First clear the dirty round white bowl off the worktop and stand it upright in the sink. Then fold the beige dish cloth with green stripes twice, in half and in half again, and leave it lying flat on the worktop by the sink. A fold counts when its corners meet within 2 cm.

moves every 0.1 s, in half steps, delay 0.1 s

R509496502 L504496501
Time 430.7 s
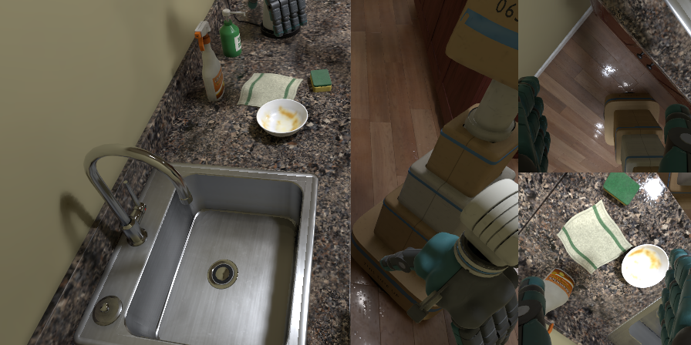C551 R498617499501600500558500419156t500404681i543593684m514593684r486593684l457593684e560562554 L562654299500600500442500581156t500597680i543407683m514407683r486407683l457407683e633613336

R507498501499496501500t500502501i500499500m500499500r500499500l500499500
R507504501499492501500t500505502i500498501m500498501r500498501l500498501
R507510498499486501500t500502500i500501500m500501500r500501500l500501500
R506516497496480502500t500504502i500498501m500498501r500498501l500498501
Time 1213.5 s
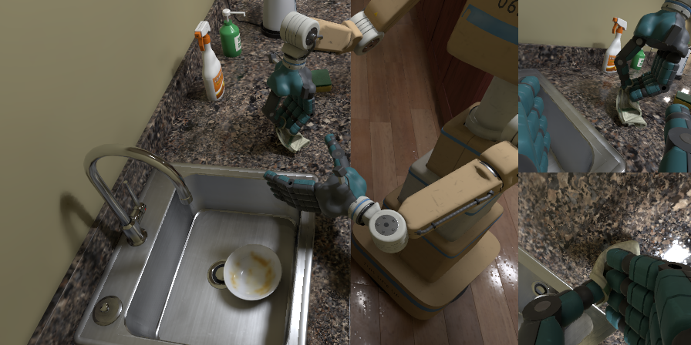C551 R503670440481598491586521546000t500488677i543513682m514513682r486513682l457513682e569639500 L515666391443511581578477558156t500597680i543407683m514407683r486407683l457407683e624622364

R483466495498486517500t500512495i500494498m500494498r500494498l500494498
R479466497498484517500
R480468498498484517500
R487478499i500494498m500494498r500494498l500494498
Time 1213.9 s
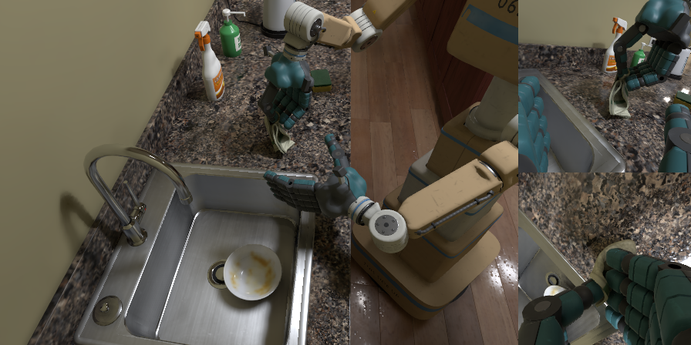C551 R498663439471595486577532555000t500488677i543512682m514512682r486512682l457512682e568638502 L515666391443511581578477558156t500597680i543407683m514407683r486407683l457407683e624622364

R499490501
R503496500500500503500
R504496498
Ri500494498m500494498r500494498l500494498
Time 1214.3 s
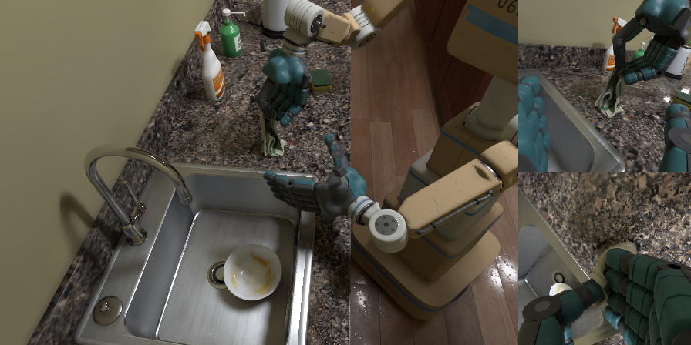C551 R496661439467593485573536558000t500488677i543512682m514512682r486512682l457512682e567637504 L515666391443511581578477558156t500597680i543407683m514407683r486407683l457407683e624622364

hold
L509492502
hold
hold
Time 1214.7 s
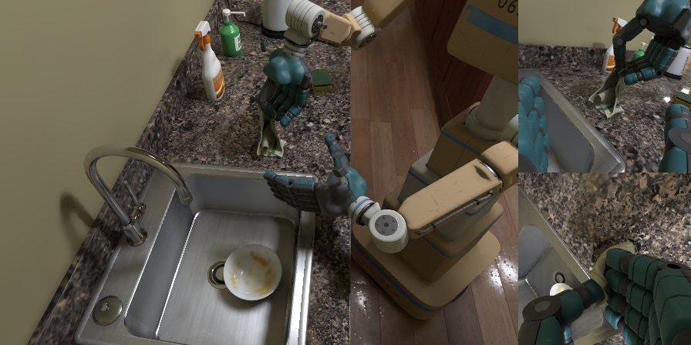C551 R496661439466593485573536558000t500488677i543512682m514512682r486512682l457512682e567637504 L515666391443511581578477558156t500597680i543407683m514407683r486407683l457407683e623621364

hold
hold
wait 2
R490484499500492506500
R479472497501486514500
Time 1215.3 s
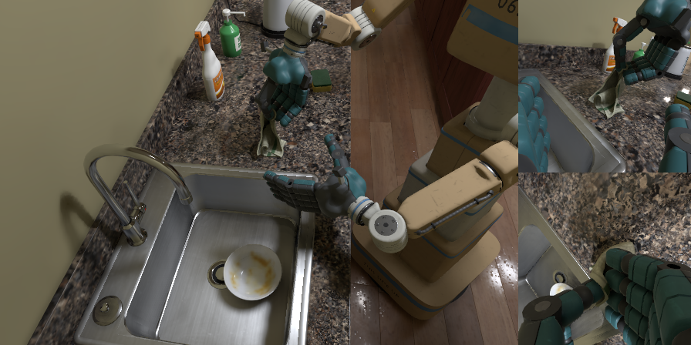C551 R496661438466593484572536559000t500488677i543512682m514512682r486512682l457512682e567637504 L515666391443511581578477558156t500597680i543407683m514407683r486407683l457407683e623621364

R473464497498484517500
R474464498498484517500i500494498m500494498r500494498l500494498
R474464498499484518500
R476464497499484518500
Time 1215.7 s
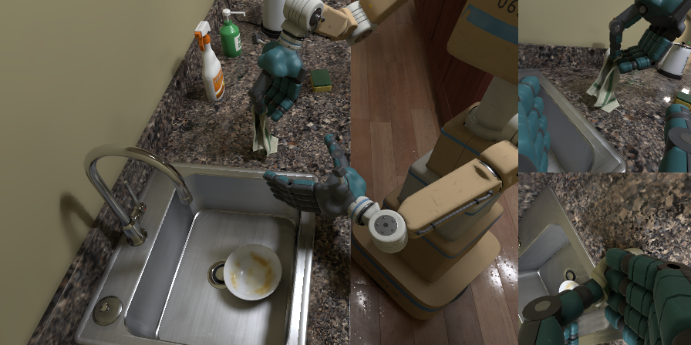C551 R489654438457588479560545567000t500488677i543512682m514512682r486512682l457512682e565635507 L515666391443511581578477558156t500597680i543407683m514407683r486407683l457407683e623621364

R474462495498486517500t500514494i500494498m500494498r500494498l500494498
R473462497498486517500
R470462500501486517500
R470464503502488515500i500493498m500493498r500493498l500493498
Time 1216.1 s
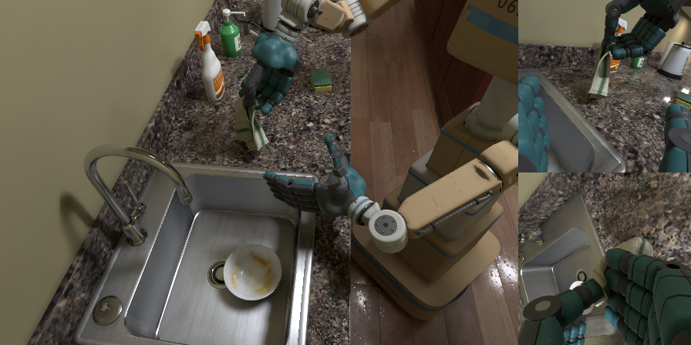C551 R481646437448581473544552573000t500488677i543512683m514512683r486512683l457512683e562630512 L515666391443511581578477558156t500597680i543407683m514407683r486407683l457407683e623621364

R470464500502488515500
R470464500504488517500
R469464498504488517500i500493497m500493497r500493497l500493497
R467466500504490517500t500515493
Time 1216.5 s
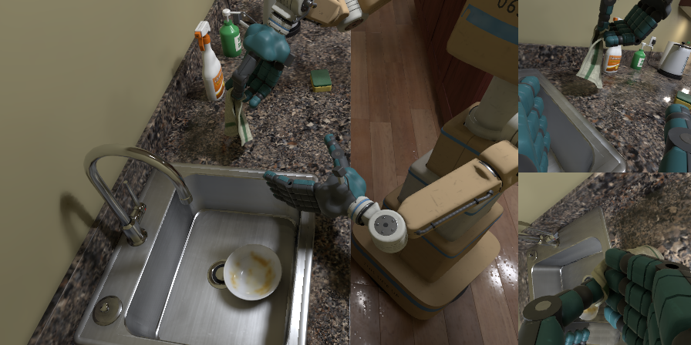C551 R475640437443577471533554577000t500487678i543511683m514511683r486511683l457511683e559627514 L515666391443511581578477558156t500597680i543407683m514407683r486407683l457407683e623621364

R466466501504490517500
R465464500502490515500
R465460500502490515500
R466464501503488514500
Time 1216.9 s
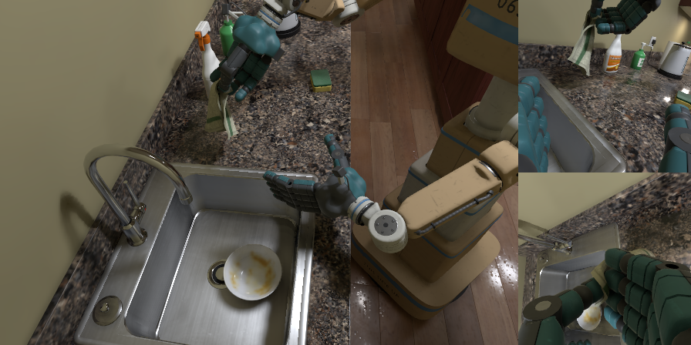C551 R466633437437571468521555581000t500487678i543511683m514511683r486511683l457511683e556623515 L515666391443511581578477558156t500597680i543407683m514407683r486407683l457407683e623621364

R472468501503490514500
R476474500503492514500
R484478499502494510500
R490482499502496507500
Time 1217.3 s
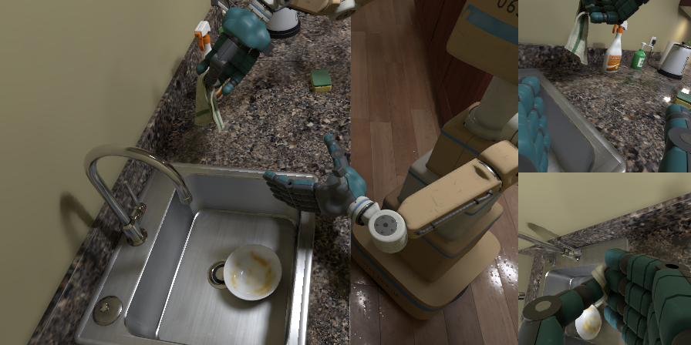C551 R459627437433566465510554584000t500487678i543511683m514511683r486511683l457511683e554620516 L515666391443511581578477558156t500597680i543407683m514407683r486407683l457407683e623621364

hold
hold
R504496501499500501500
hold
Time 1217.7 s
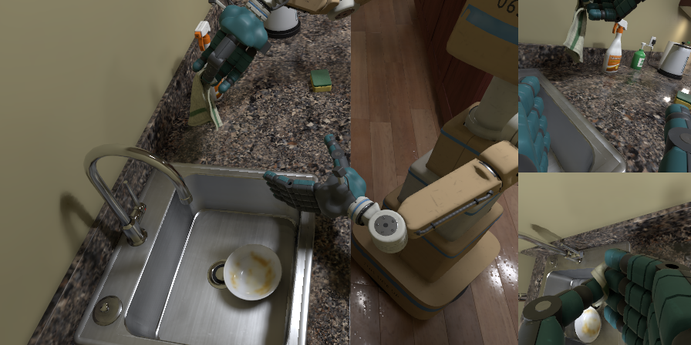C551 R458626437432564464508554584000t500487678i543511683m514511683r486511683l457511683e553619517 L515666391443511581578477558156t500597680i543407683m514407683r486407683l457407683e623621364

hold
hold
hold
hold
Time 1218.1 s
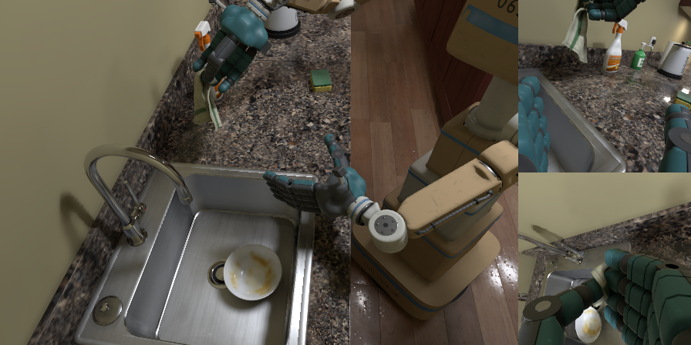C551 R458626437432564464507554584000t500487678i543511683m514511683r486511683l457511683e553619517 L515666391443511581578477558156t500597680i543407683m514407683r486407683l457407683e623621364

hold
hold
hold
hold
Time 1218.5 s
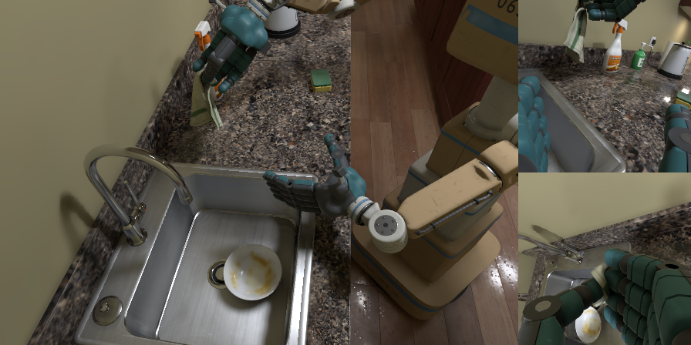C551 R458626437432564464508554584000t500487678i543511683m514511683r486511683l457511683e553619517 L515666391443511581578477558156t500597680i543407683m514407683r486407683l457407683e623621364

hold
hold
hold
hold
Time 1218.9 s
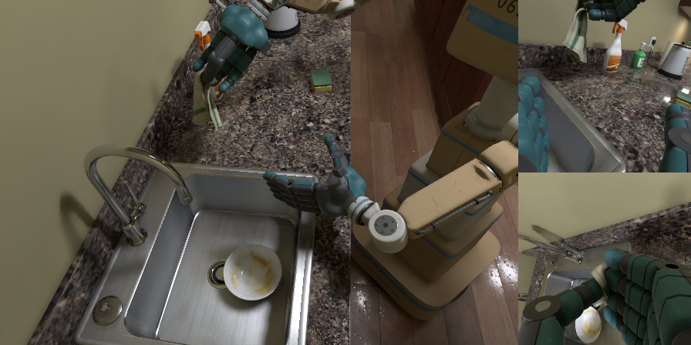C551 R458626437432564464507554584000t500487678i543511683m514511683r486511683l457511683e553619517 L515666391443511581578477558156t500597680i543407683m514407683r486407683l457407683e623621364

hold
hold
hold
hold
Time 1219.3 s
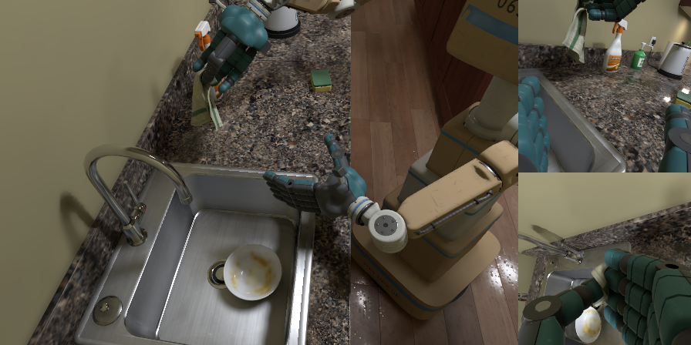C551 R458626437432564464507554584000t500487678i543511683m514511683r486511683l457511683e553619517 L515666391443511581578477558156t500597680i543407683m514407683r486407683l457407683e623621364

hold
hold
hold
hold
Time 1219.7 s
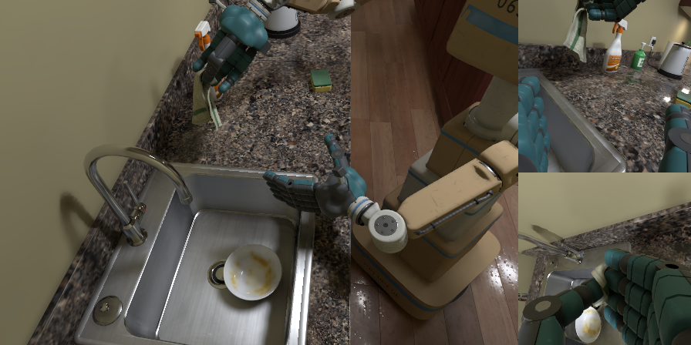C551 R458626437432564464507554584000t500487678i543511683m514511683r486511683l457511683e553619517 L515666391443511581578477558156t500597680i543407683m514407683r486407683l457407683e623621364

hold
hold
hold
hold
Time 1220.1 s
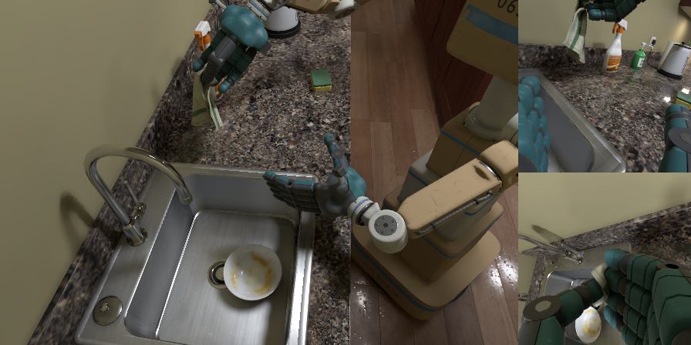C551 R458626437432564464508554584000t500487678i543511683m514511683r486511683l457511683e553619517 L515666391443511581578477558156t500597680i543407683m514407683r486407683l457407683e623621364

hold
hold
hold
hold
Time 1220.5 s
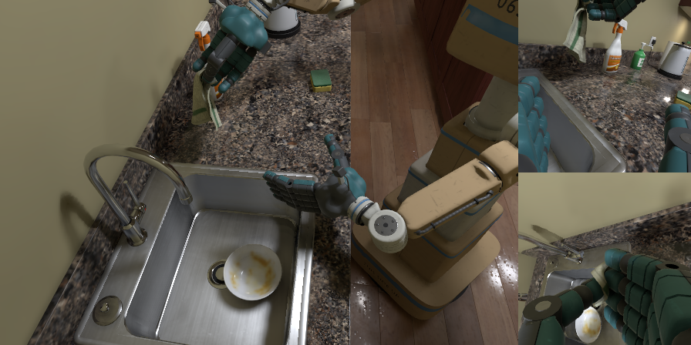C551 R458626437432564464508554584000t500487678i543511683m514511683r486511683l457511683e553619517 L515666391443511581578477558156t500597680i543407683m514407683r486407683l457407683e623621364

hold
hold
hold
hold
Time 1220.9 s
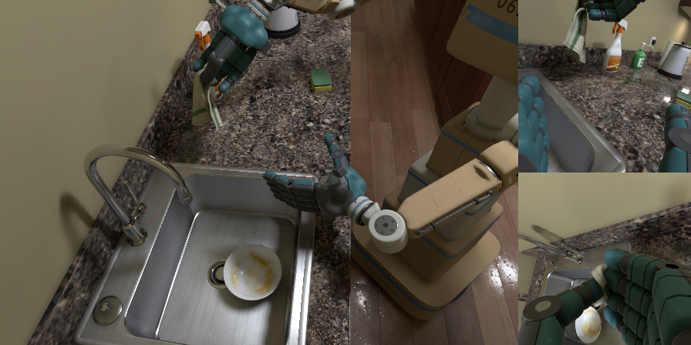C551 R458626437432564464507554584000t500487678i543511683m514511683r486511683l457511683e553619517 L515666391443511581578477558156t500597680i543407683m514407683r486407683l457407683e623621364

hold
hold
R507500495499502499500
R510504493496502496500
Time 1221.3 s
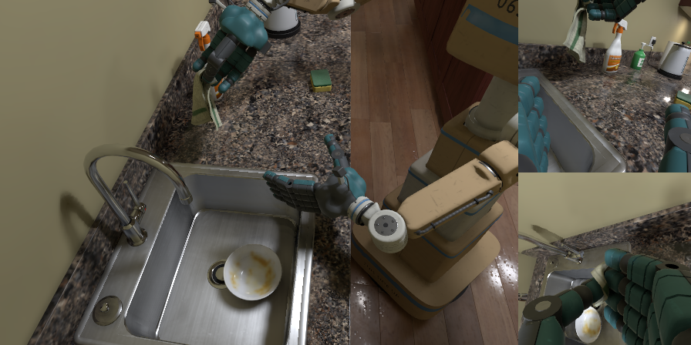C551 R458626437432564464508554584000t500487678i543511683m514511683r486511683l457511683e553619517 L515666391443511581578477558156t500597680i543407683m514407683r486407683l457407683e623621364

R514508488494504492500
R518512487491506489500
R525516485488508486500
R528522488487510485500
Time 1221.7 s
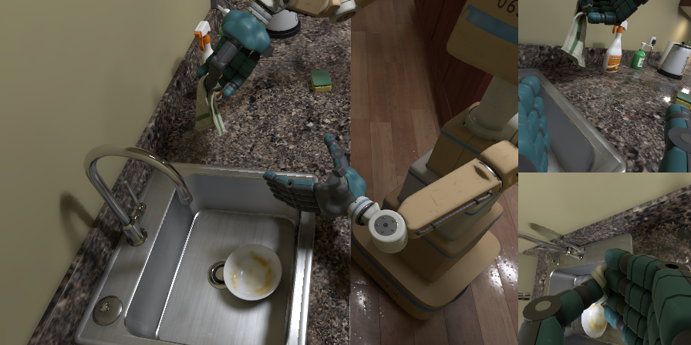C551 R462630434436567463516559579000t500487678i543511683m514511683r486511683l457511683e554621514 L515666391443511581578477558156t500597680i543407683m514407683r486407683l457407683e623621364

R528522490487510485500
R525522493487510485500
R525520499487510485500
R524520506485510484500
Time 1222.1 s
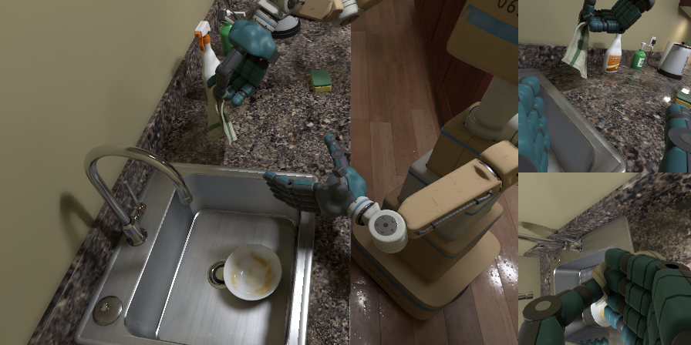C551 R466635432440570461528564572000t500487678i543511683m514511683r486511683l457511683e556623514 L515666391443511581578477558156t500597680i543407683m514407683r486407683l457407683e623621364

R522520509485508484500
R520520511487508485500
R523518516490506488500
R525514520493504490500
